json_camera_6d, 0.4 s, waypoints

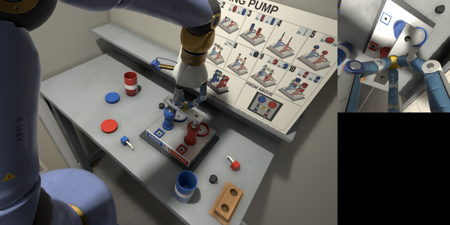R 46 -28 576, -8 66 74, 64 -54 55, 14, tips 0 -14 144, 14 7 145, -14 7 144. Base. Camera 589, 8 -68 -73
{"arm": {"position": [0.046, -0.028, 0.576], "rotation": [-0.761, -0.521, 0.386, 0.644, -0.535, 0.547], "gripper": 0.014, "thumb": [0.000, -0.014, 0.144], "index": [0.014, 0.007, 0.145], "middle": [-0.014, 0.007, 0.144]}, "base": [0.000, 0.000, 0.000]}

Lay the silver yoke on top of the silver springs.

{"arm": {"position": [0.046, -0.024, 0.579], "rotation": [-0.761, -0.521, 0.386, 0.644, -0.536, 0.546], "gripper": 0.000, "thumb": [0.000, 0.000, 0.136], "index": [-0.007, -0.005, 0.131], "middle": [0.007, -0.004, 0.130]}, "base": [0.000, 0.000, 0.000]}
